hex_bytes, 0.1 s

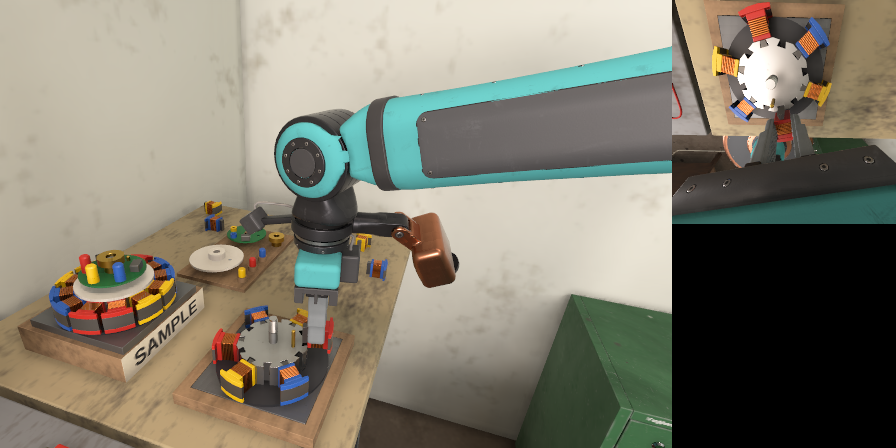R -3 326 398, 0 100 0, 5 0 100, 20. Base. Camera 408, 3 42 91, 100 -6 0

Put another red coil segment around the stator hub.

801801806800800800FED800800800
